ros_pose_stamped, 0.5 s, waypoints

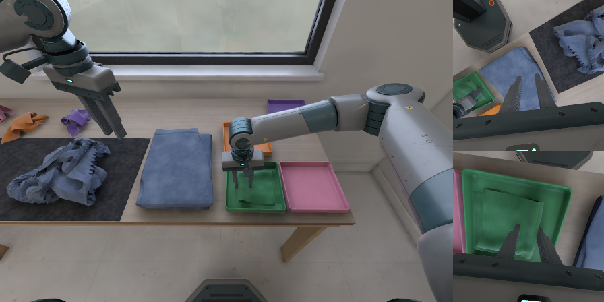R 502 -62 18, 0 -8 -100, 0 100 -8, 39. L 490 290 297, 0 0 -100, 34 94 0, 30. Base. Head 0 49. Camera 134 1 630, 66 0 -75, 0 -100 0
right_pose: {position: {x: 0.5019, y: -0.0621, z: 0.0185}, orientation: {x: -0.001, y: -0.999, z: 0.042, w: 0.001}}
right_gripper: {position: 0.0392}
left_pose: {position: {x: 0.4905, y: 0.2904, z: 0.2970}, orientation: {x: -0.172, y: -0.985, z: -0.001, w: 0.001}}
left_gripper: {position: 0.0300}
base: {forward: 0.0000, left: 0.0000, turn_left: 0.000}
head: {pan: 0.000, tilt: 0.851}

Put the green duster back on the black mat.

right_pose: {position: {x: 0.5018, y: -0.0673, z: 0.0166}, orientation: {x: 0.000, y: -0.999, z: 0.042, w: 0.000}}
right_gripper: {position: 0.0332}
left_pose: {position: {x: 0.4903, y: 0.2902, z: 0.2965}, orientation: {x: -0.175, y: -0.984, z: -0.001, w: 0.001}}
